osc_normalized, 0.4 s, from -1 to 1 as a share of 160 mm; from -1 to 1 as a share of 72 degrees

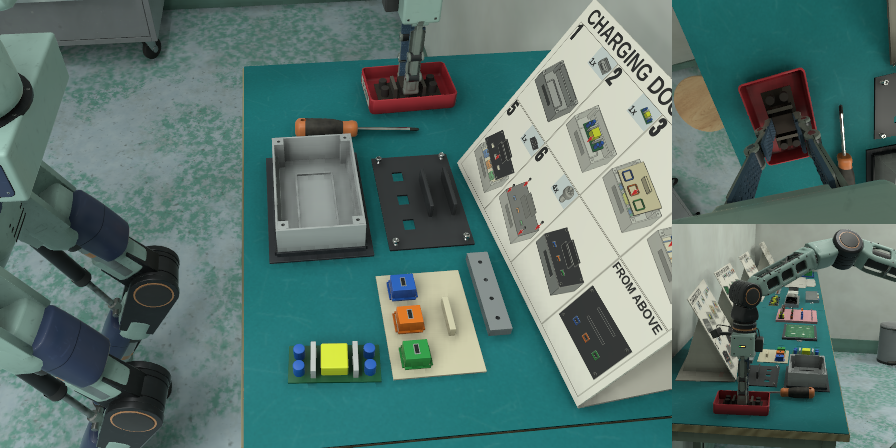R 639 219 42, 0 -1 -100, 5 -100 1, 33. Base. Camera 435 -707 687, 6 67 -74, 100 -8 0

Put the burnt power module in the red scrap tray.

[-0.001, 0.000, -0.037, 0.000, 0.000, 0.000, 1.00, 0.000, 0.000, 0.000]
